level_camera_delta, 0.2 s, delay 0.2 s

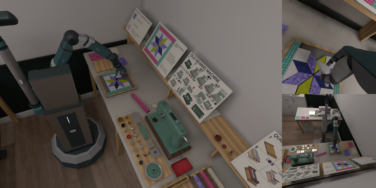R -119 1133 1210, -33 94 11, 94 32 8, 19, tips 15 22 124, 15 68 126, 7 44 68. Base. Camera 1247, 5 75 66, 100 -7 0

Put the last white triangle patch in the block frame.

R507501505503531515486t500506499i501494499m500500500 B500500500
